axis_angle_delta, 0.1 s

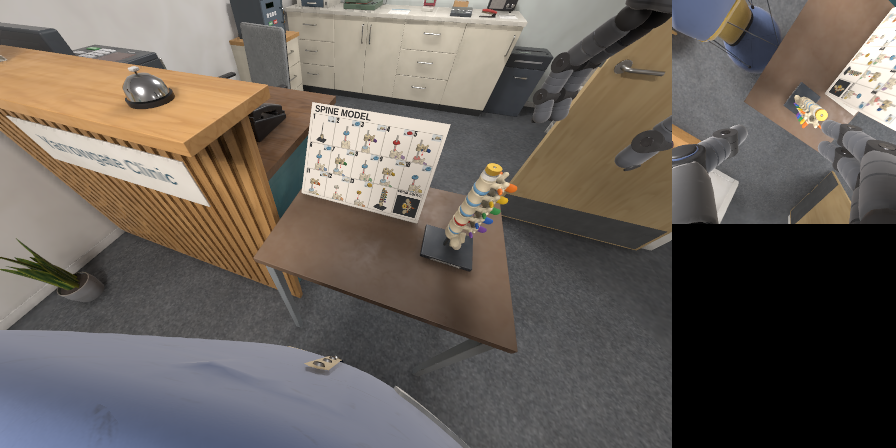R 528 -154 423, -1 -1 -100, 80 60 -1, 96, tips 0 -60 177, 15 59 178, -15 58 178. Base. Camera 123 28 574, 57 27 -78, 43 -90 0

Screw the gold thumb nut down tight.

done
